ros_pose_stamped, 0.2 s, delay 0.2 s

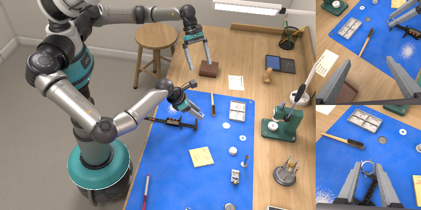R 544 -8 58, 58 26 -77, 41 -91 0, 33. L 514 202 141, 39 -49 -78, -79 -62 0, 80. Camera 575 -804 967, -17 65 -74, 97 23 -1
right_pose: {position: {x: 0.5440, y: -0.0078, z: 0.0579}, orientation: {x: -0.920, y: -0.200, z: -0.329, w: 0.071}}
right_gripper: {position: 0.0330}
left_pose: {position: {x: 0.5136, y: 0.2023, z: 0.1408}, orientation: {x: 0.849, y: -0.412, z: 0.297, w: 0.145}}
left_gripper: {position: 0.0796}

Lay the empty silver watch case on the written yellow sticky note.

right_pose: {position: {x: 0.5557, y: -0.1017, z: 0.0663}, orientation: {x: -0.937, y: -0.093, z: -0.335, w: 0.034}}
right_gripper: {position: 0.0271}
left_pose: {position: {x: 0.5136, y: 0.2023, z: 0.1409}, orientation: {x: 0.849, y: -0.412, z: 0.297, w: 0.144}}
